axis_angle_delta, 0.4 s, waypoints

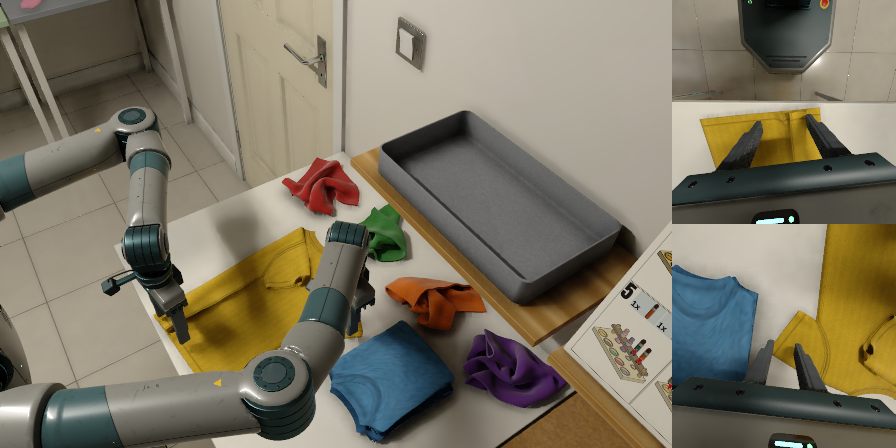R 719 -218 44, 0 0 -100, -3 100 0, 38. L 401 -22 42, 0 2 -100, -16 99 2, 80. Base. Camera 310 -815 1115, 37 58 -73, 84 -54 0

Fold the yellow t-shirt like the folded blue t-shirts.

right position: 0.7 0.0 -0.4; rotation: -0.11 -0.07 0.99 2.5
left position: 1.2 -5.5 0.0; rotation: 0.84 0.36 0.41 0.2; gripper: 5.8
base: 0.0 0.0 0.0
